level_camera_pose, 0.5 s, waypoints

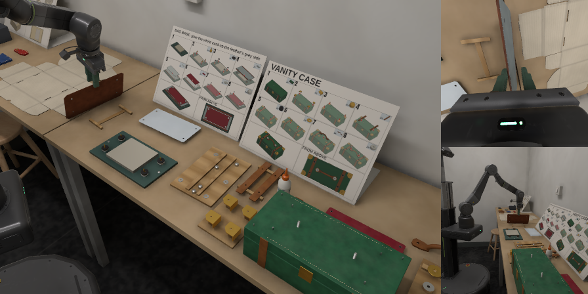R -469 710 1240, -15 98 15, -70 -22 68, 30. Base. Camera 834, 0 64 77, 100 0 0
R383677560485598515430478568030 B500500500

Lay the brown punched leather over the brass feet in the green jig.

R378675565500600500429500570030
